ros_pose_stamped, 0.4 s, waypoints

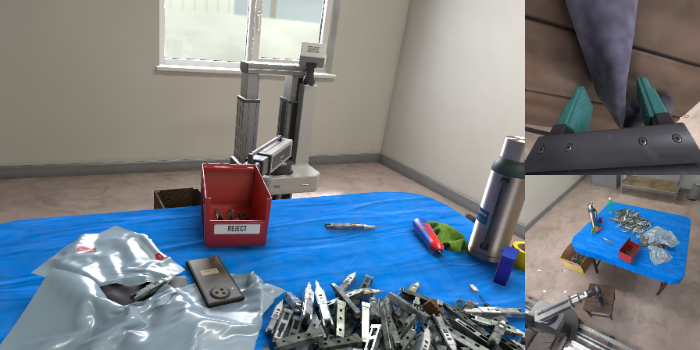R 424 -345 480, 0 0 -100, -63 77 0, 60. Base. Camera 1788 -817 1223, -86 37 -34, 36 93 9
pose: {position: {x: 0.4238, y: -0.3446, z: 0.4798}, orientation: {x: 0.336, y: -0.942, z: 0.000, w: 0.001}}
gripper: {position: 0.0604}
base: {forward: 0.0000, left: 0.0000, turn_left: 0.000}

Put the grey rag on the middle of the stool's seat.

pose: {position: {x: 0.4238, y: -0.3446, z: 0.5285}, orientation: {x: 0.336, y: -0.942, z: 0.000, w: 0.001}}
base: {forward: 0.0000, left: -0.0001, turn_left: 0.000}
